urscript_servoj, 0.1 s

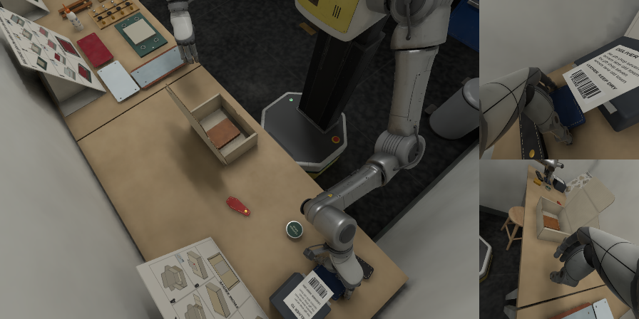R joints 21 78 -32 138 74 -53 1, 472 -269 943, 0 0 -100, 53 85 0, 31, tips 15 27 134, 25 74 136, 7 74 135, -11 74 131. L joints 19 37 -7 83 0 -91 99, 610 603 813, 21 1 -98, 3 -100 0, 74, tips 9 11 132, 16 -112 134, 7 -47 80, -11 -43 72. Torso joints 740. Base. Camera 775 445 1654, -21 -34 -91, -78 62 -5
servoj([0.3662, 1.3666, -0.5548, 2.4078, 1.2933, -0.9203, 0.0197]) # right
rq_move(180) # right
set_thumb([0.015, 0.027, 0.134]) # right
set_index([0.025, 0.074, 0.136]) # right
set_middle([0.007, 0.074, 0.135]) # right
set_ring([-0.011, 0.074, 0.131]) # right
servoj([0.3240, 0.6483, -0.1166, 1.4434, 0.0016, -1.5956, 1.7240]) # left
rq_move(72) # left
set_thumb([0.009, 0.011, 0.132]) # left
set_index([0.016, -0.112, 0.134]) # left
set_middle([0.007, -0.047, 0.080]) # left
set_ring([-0.011, -0.043, 0.072]) # left
set_torso([0.740])
set_base([0.000, 0.000, 0.0000])

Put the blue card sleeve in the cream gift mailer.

servoj([0.3686, 1.3651, -0.5555, 2.4073, 1.2933, -0.9222, 0.0208]) # right
rq_move(179) # right
set_thumb([0.014, 0.027, 0.134]) # right
set_index([0.025, 0.074, 0.135]) # right
servoj([0.3230, 0.6469, -0.1236, 1.4362, -0.0076, -1.5887, 1.7293]) # left
rq_move(125) # left
set_thumb([0.011, 0.001, 0.133]) # left
set_index([0.016, -0.103, 0.135]) # left
set_ring([-0.011, -0.043, 0.071]) # left
set_base([0.000, 0.000, 0.0002])
